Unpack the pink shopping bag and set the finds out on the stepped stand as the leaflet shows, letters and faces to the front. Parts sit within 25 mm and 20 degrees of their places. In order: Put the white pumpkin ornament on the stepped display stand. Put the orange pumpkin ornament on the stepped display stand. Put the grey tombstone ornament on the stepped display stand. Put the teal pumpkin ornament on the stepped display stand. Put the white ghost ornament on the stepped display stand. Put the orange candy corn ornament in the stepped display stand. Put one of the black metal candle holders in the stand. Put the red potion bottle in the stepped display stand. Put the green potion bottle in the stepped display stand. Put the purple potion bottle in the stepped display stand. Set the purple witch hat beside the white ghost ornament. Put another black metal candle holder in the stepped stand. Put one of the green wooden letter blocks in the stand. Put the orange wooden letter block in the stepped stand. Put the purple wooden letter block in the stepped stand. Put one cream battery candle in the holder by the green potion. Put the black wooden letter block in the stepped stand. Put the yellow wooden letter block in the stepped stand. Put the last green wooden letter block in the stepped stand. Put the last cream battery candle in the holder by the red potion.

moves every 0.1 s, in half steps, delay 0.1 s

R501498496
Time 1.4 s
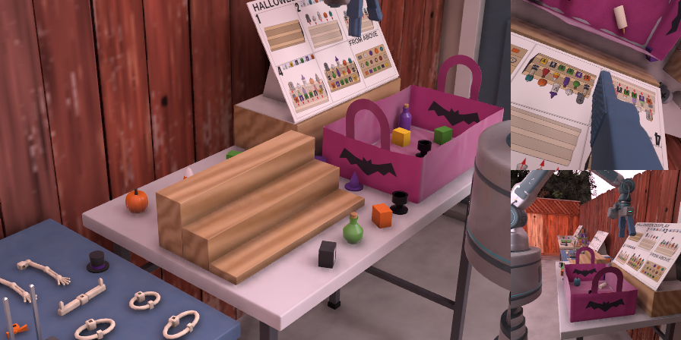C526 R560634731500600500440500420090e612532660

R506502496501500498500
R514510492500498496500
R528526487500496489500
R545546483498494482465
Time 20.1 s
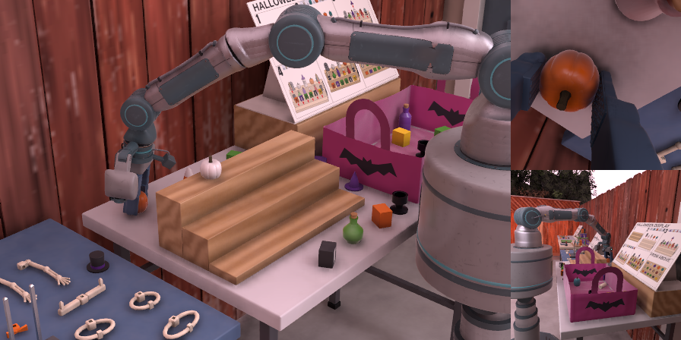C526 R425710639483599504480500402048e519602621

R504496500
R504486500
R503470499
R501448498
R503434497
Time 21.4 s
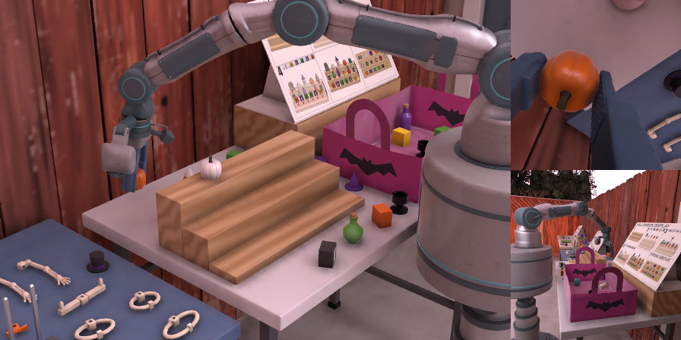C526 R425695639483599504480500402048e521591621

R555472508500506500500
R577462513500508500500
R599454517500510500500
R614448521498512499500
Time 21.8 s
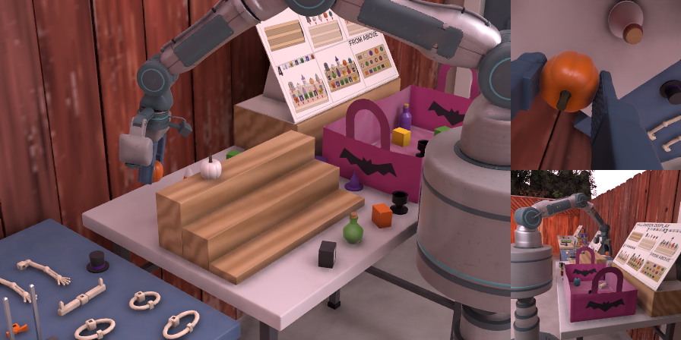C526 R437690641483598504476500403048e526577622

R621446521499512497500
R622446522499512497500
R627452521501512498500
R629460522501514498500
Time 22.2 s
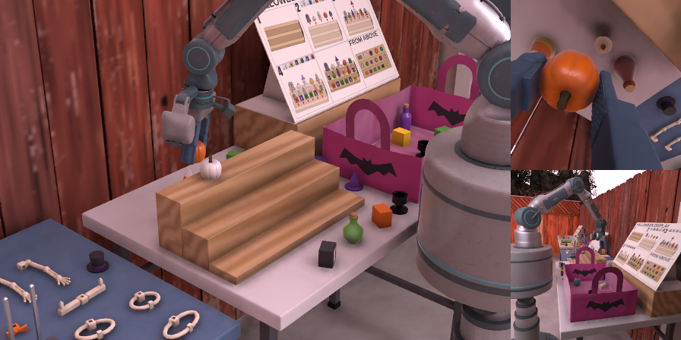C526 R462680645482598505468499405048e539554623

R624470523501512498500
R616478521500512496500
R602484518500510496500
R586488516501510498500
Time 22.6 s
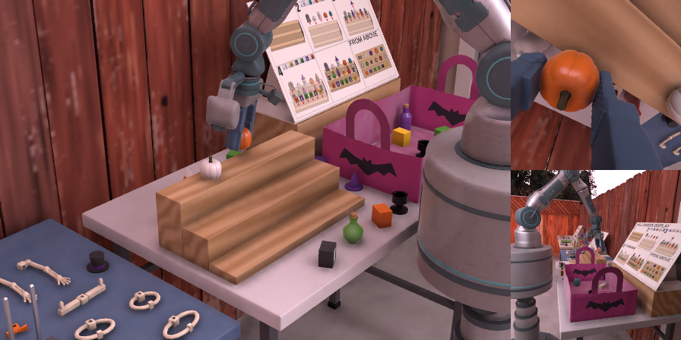C526 R487674649483598507459499409048e554538625

R564492512
R543496510501504498500
R523498507
R512498502
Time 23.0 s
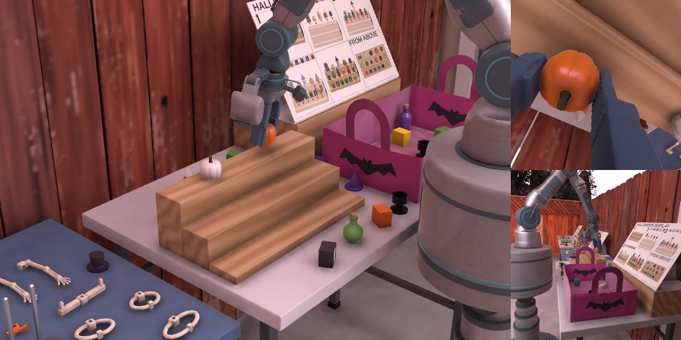C526 R498673652484598508456500410048e561533626

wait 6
R502498501
hold
hold
hold
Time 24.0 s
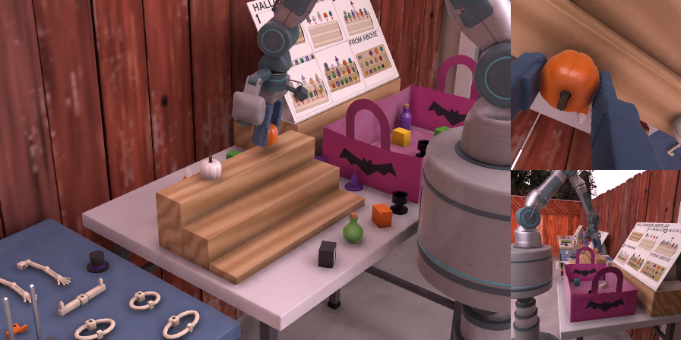C526 R499674652485599508456500410048e561533626

R501508498
R501518498
R501522498
R501518498
R503512499
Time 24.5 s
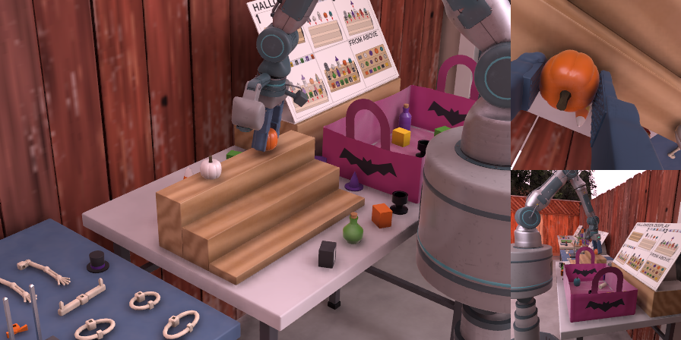C526 R499677652485599508456500410048e559535627

R502506501499502502514
R503506499
hold
R503498499500500500500
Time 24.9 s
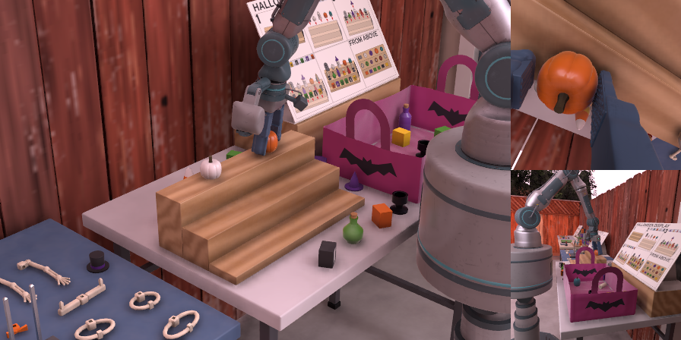C526 R499679651484598508455500411063e558536627

hold
hold
R501486496
R500470494
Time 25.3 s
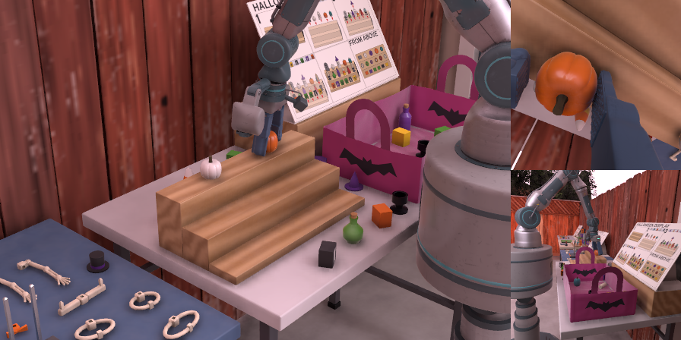C526 R499679651485598508455500411062e558536627

R500446496
R500426500
R502408507498502499500
R502404516499506497500
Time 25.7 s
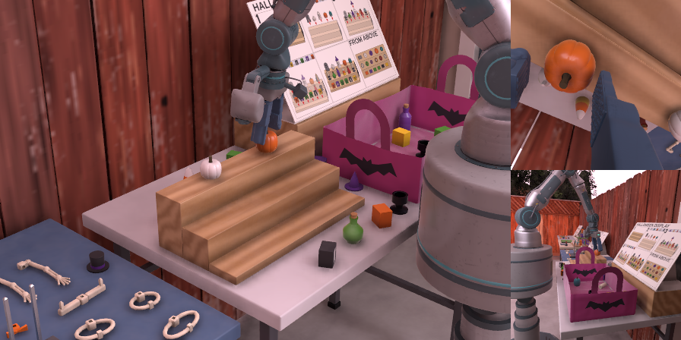C526 R498670651484598508455500411062e564531624

R500424539497514497500
R500452562494522493461
R501488586493530491500
R501514601491534490500
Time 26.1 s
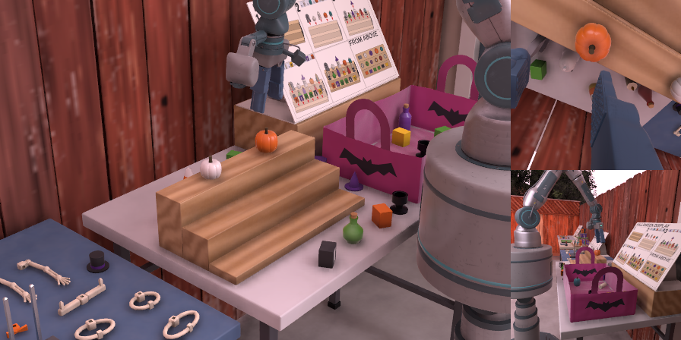C526 R498654658487599507447499415062e571526625

R500530610492536488500
R498536611493536491500
R498548594495532492500
R500562573496526494500
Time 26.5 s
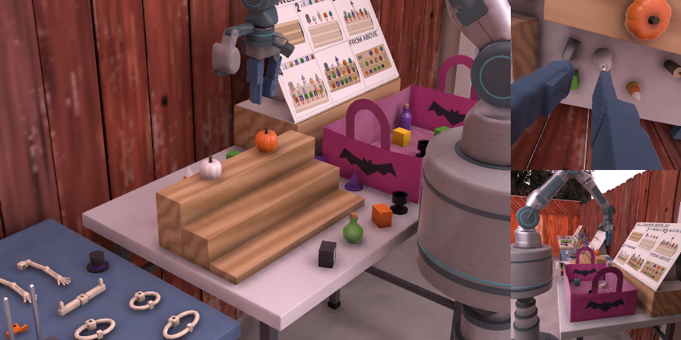C526 R498659680496600502427499431023e564536638

R500578545498516495500
R501588526501508498500
R501584509502504501500
R502572501
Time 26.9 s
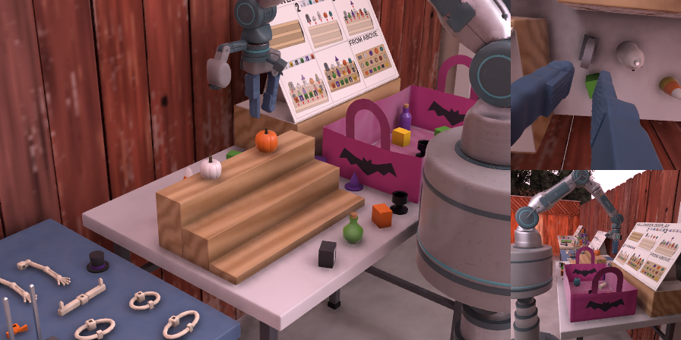C526 R497675691501600499419500442023e556548649

R501552498
R501534498
R501516498
R503506499
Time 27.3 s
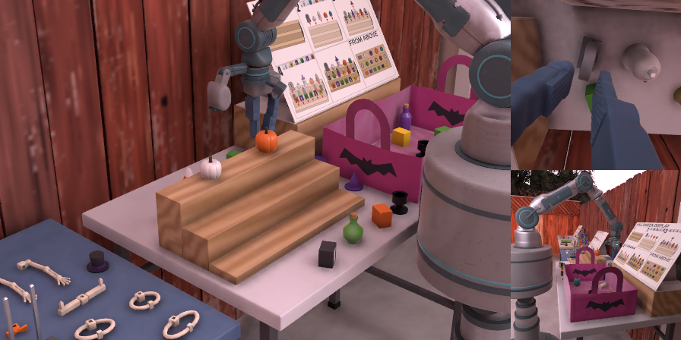C526 R497687692500600500418500442023e552555652

hold
R503500499
hold
hold
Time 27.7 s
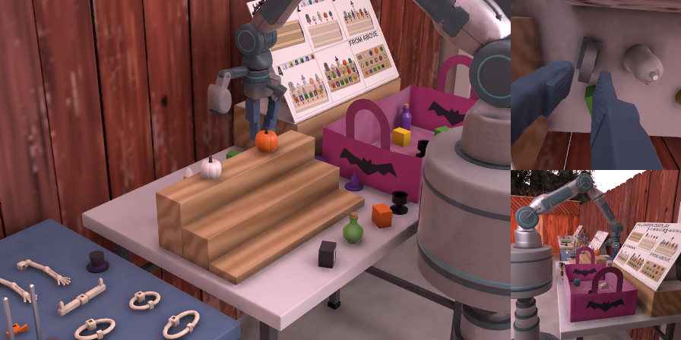C526 R497688692500600500418500442023e551555652

R501508498
R501520498500498500500
R500534500
R499538502
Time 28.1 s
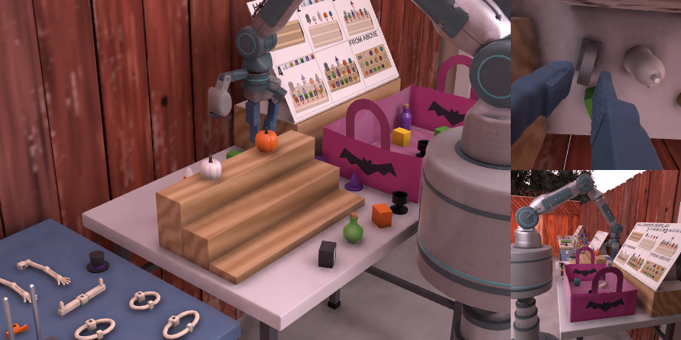C526 R497691692500600500419500442023e551557653

R502542501
R502538501
R506530500
R508518501
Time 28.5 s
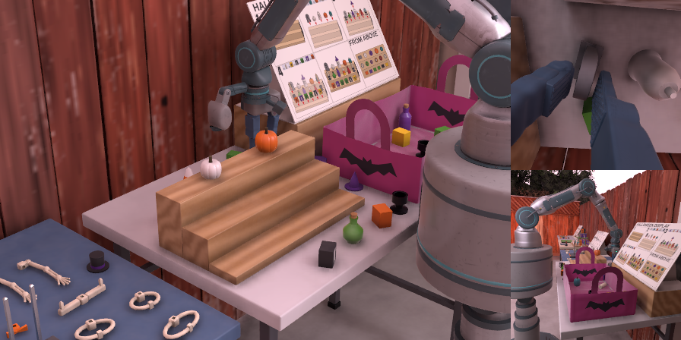C526 R497700692500600500419500442023e548563655

hold
R503500499
hold
R500498500500500500477
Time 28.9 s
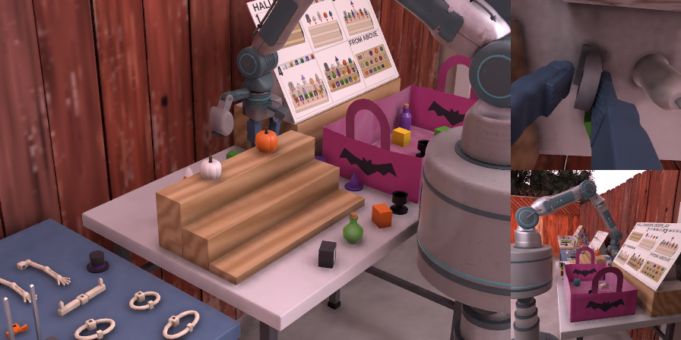C526 R498702692500600500419500442023e547564656

hold
hold
hold
hold
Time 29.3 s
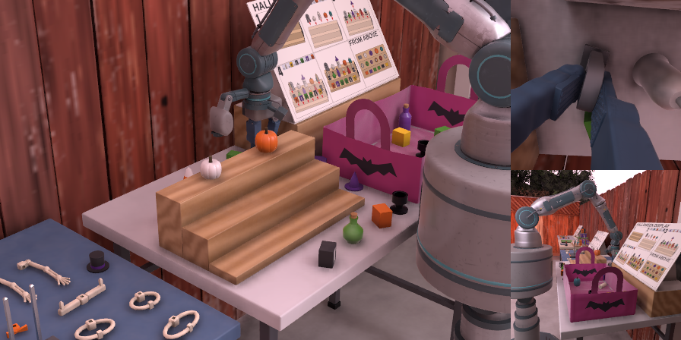C526 R498702692500600500419500442013e547564656

R503496499
R503490499
R503480497
R503462497
R501444498
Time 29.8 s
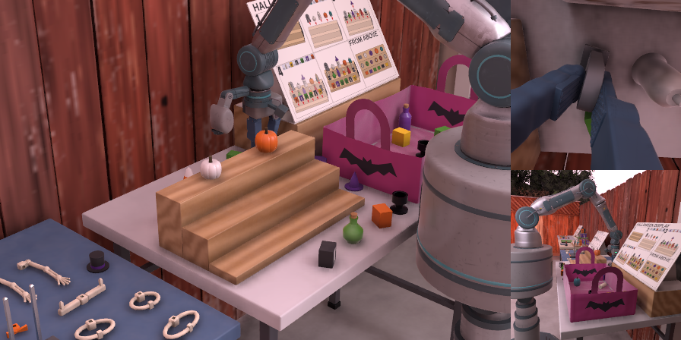C526 R498700692500600500419500442013e548563656

R499436502
R502442501
R504460501
R502480501
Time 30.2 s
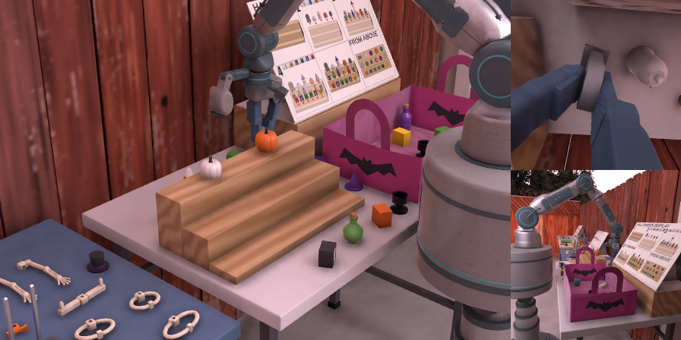C526 R498688692500600500419500442013e551556653

hold
R501498498
hold
R500490494500502500500
